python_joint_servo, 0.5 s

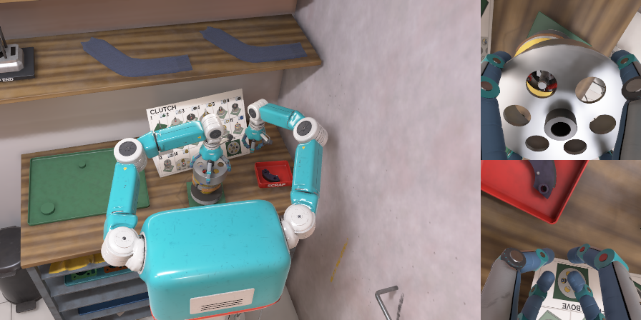R joints 106 47 -119 69 126 -66 -41, 576 -269 127, 0 1 -100, 34 94 1, 24, tips 0 -19 123, 19 0 123, 0 19 123, -19 0 123. L joints 100 16 -65 80 -84 99 -21, 411 -55 225, 0 0 -100, -27 -96 0, 126, tips 0 71 123, 70 0 122, 0 -68 123, -68 0 123. Torso joints 411. Base. Camera -672 176 1555, 63 -20 -75, -21 -97 9
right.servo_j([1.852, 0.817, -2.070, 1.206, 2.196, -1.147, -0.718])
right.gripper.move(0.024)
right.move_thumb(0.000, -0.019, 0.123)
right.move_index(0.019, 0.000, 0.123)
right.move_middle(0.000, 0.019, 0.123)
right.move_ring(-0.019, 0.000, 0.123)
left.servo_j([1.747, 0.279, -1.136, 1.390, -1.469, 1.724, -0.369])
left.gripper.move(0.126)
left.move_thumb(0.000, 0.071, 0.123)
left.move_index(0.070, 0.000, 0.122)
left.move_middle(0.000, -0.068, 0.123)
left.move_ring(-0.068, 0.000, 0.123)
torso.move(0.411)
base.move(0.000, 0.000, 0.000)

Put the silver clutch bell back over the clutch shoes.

right.servo_j([1.853, 0.819, -2.070, 1.210, 2.195, -1.145, -0.716])
right.gripper.move(0.025)
right.move_thumb(0.000, -0.018, 0.123)
right.move_index(0.018, 0.000, 0.123)
left.servo_j([1.735, 0.272, -1.156, 1.310, -1.489, 1.717, -0.452])
left.gripper.move(0.111)
left.move_thumb(0.000, 0.048, 0.127)
left.move_index(0.028, 0.003, 0.125)
left.move_middle(0.002, -0.029, 0.126)
left.move_ring(-0.029, 0.003, 0.126)
